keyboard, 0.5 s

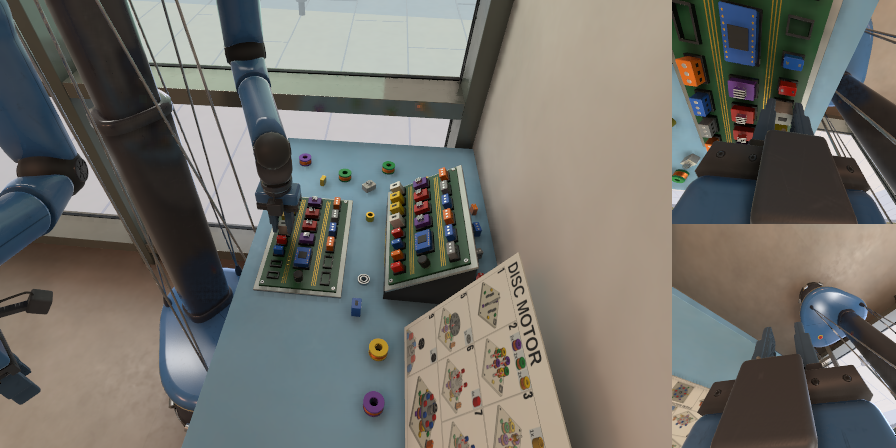R -453 572 243, 0 100 0, -71 0 70, 30. L -133 713 691, 0 100 1, -99 0 12, 25. Base. Camera 761, 0 72 70, 100 0 0

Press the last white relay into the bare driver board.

L> d1 f5 x25
